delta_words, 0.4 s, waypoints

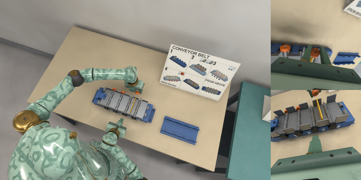R -89 1157 263, 27 65 71, 94 -1 -34, 0. L 14 1124 449, 24 97 -10, 91 -26 -32, 29. Base. Camera 1219, 0 93 38, 100 0 0

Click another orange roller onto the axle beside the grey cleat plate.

R right 6 down 12 away 13 tipaway 0 L left 2 down 34 near 4 tipaway 0 close 5 B500500500
